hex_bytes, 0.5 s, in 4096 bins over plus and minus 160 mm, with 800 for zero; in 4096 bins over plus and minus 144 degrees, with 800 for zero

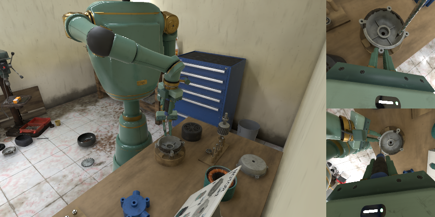R 25 418 779, -10 99 10, 68 14 -72, 29. L 33 592 830, 8 77 -64, -99 0 -12, 15. Base. Camera 676, 1 47 88, 100 -1 0

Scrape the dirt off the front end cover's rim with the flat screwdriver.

868811800800827922D3F800800800800800800FED800800800
